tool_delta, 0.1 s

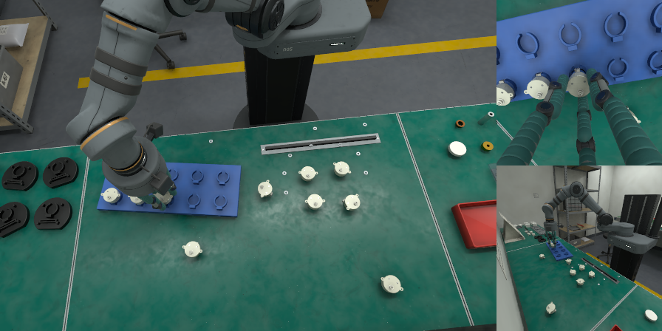R -229 672 232, 0 100 0, 88 0 47, 33. Base. Camera 1528, -4 91 41, 100 4 0

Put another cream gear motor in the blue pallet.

R501501502500500499494
